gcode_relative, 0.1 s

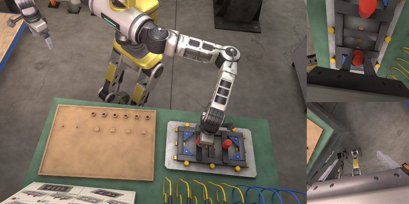R 343 -212 226, 0 0 -100, 0 -100 0, 110. L 181 604 92, 0 1 -100, 85 53 1, 30. Base. Camera 639 665 1032, -42 -31 -85, -66 75 6

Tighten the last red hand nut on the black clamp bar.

T2 G91 G1 X-0.6 Y0.3 Z0.0 A0.0 B0.0 C-11.7 S1.4
